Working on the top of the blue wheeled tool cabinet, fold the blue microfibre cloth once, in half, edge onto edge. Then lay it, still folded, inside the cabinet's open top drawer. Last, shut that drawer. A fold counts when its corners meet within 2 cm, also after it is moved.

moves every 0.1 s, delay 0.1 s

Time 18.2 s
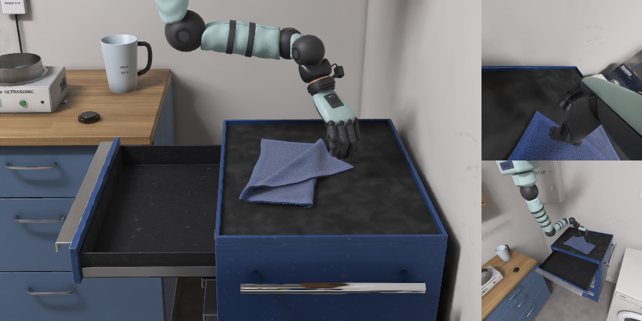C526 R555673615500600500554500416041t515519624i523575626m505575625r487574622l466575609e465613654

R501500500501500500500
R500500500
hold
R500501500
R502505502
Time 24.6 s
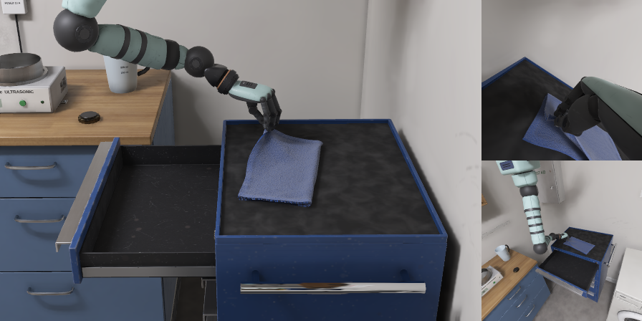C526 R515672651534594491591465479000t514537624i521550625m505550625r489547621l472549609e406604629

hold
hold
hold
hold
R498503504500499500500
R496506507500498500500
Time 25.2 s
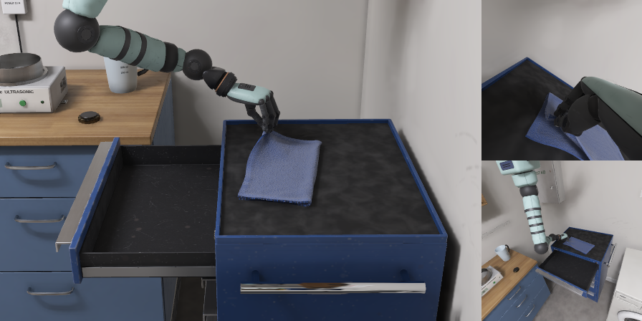C526 R515673652534594492591465479000t514537624i521550625m505550625r489547621l472549609e407604627

R496509508
R496511509500499500500
R497510506
R498509502500499500500
hold
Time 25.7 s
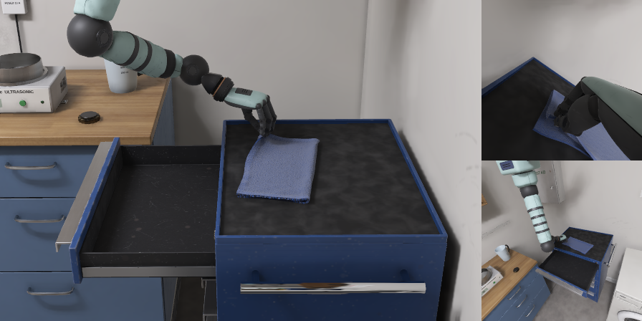C526 R513678656535594493592465482000t514537624i521550625m505550625r489547621l472549609e416605620

hold
hold
hold
Rt507540477i498477488m500491494r500503501l499503501
Rt503517492i500501499m500507499r499510501l497514502
Rt501487500i502522501m500526501r498528502l494528501
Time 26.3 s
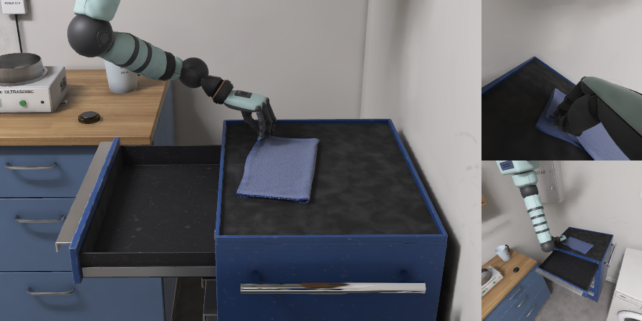C526 R512679656535594493592465482000t514537624i521550626m505551625r489549622l471551610e415605621

Rt501474501i503529500m500529501r497530501l494529499
Rt501467501i503527498m500523500r498519499l496519498
Rt500482500i501514498r499510498
Rt500495500i500504500m500503500
hold
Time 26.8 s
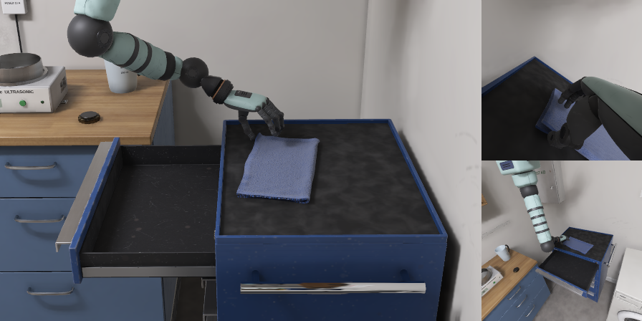C526 R512679656535594493592465482056t515511624i524582625m505582625r486579622l465582609e415605621

hold
Rt500501500
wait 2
R500497500500501500500
R500492500500502501500
R499484496500504502500
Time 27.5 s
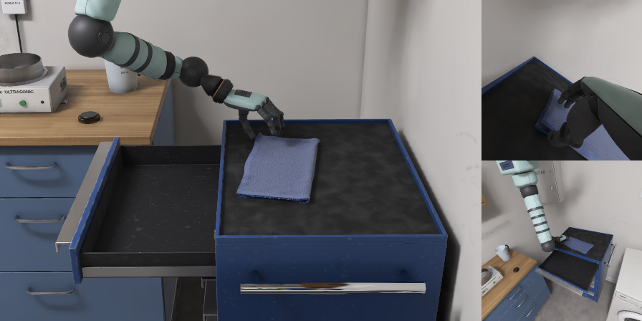C526 R512679656535594493592465482055t515512625i524582626m505582626r486582622l465582609e416605620

R498475489501507504500
R500474482502510505500
R502480477502512504500
R503488474502514504500
R503493472502517504500
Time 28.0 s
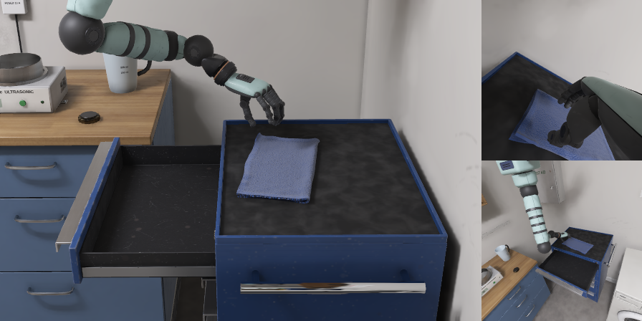C526 R512667647526596491589472465055t515512625i524582626m505582626r486582622l465582609e410604623

R505496470502517503500
R506498465502517503500
R505499461502517503500
R505499460502517503500
R504500458502517503500
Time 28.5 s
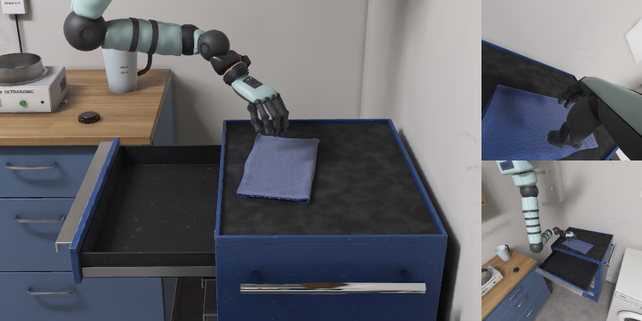C526 R514666629516598489575480437055t515512625i524582626m505582626r486582622l465582609e408608642

R503501457502517503500
R499502458502517503500
R497502459502517503500
R495502459502518502500
R493502459502518501500
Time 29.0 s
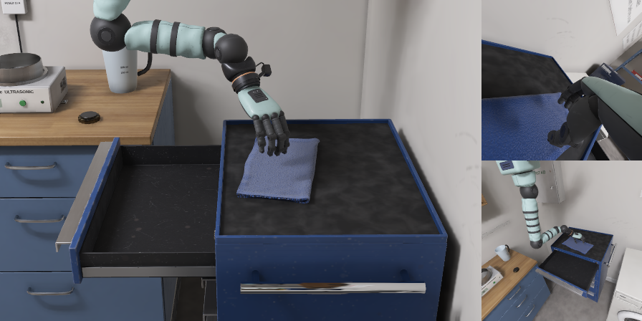C526 R514666608508599490554487417055t515512625i524582626m505582626r486582622l465582609e420613656

R491503459503517501500
R489504459503517501500
R488504460503518501500
R487504460503518501500
R487504461503517501500
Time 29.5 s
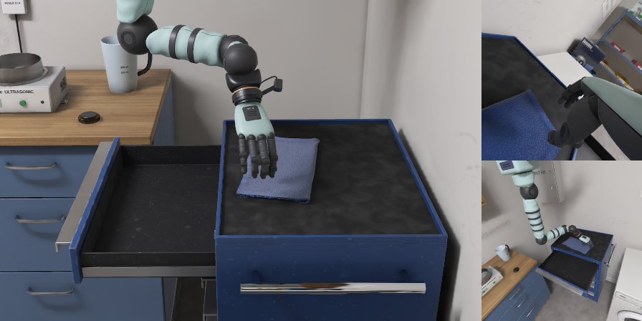C526 R508668583503600495520494402055t515512625i524582626m505582626r486582622l465582609e436615657

R487504462502516502500
R489503466502514502500
R491502472502512501500
R493502480501509501500
R496502488501505501500
